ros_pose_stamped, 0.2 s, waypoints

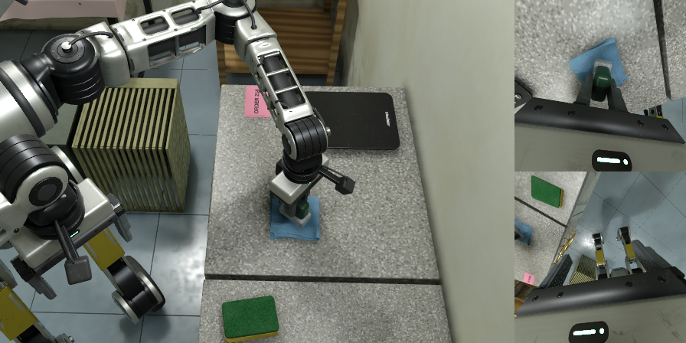R 337 52 1080, 0 0 -100, 0 -100 0, 110. L 388 422 857, -1 0 -100, 7 -100 0, 25. Camera 705 22 1707, -41 39 -82, 69 73 0
right_pose: {position: {x: 0.3375, y: 0.0515, z: 1.0804}, orientation: {x: -1.000, y: 0.000, z: 0.000, w: 0.000}}
right_gripper: {position: 0.1100}
left_pose: {position: {x: 0.3881, y: 0.4225, z: 0.8570}, orientation: {x: 0.999, y: 0.036, z: -0.003, w: 0.002}}
left_gripper: {position: 0.0255}

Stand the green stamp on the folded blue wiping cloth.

left_pose: {position: {x: 0.3881, y: 0.4225, z: 0.8500}, orientation: {x: 0.999, y: 0.037, z: -0.002, w: 0.002}}
left_gripper: {position: 0.0195}
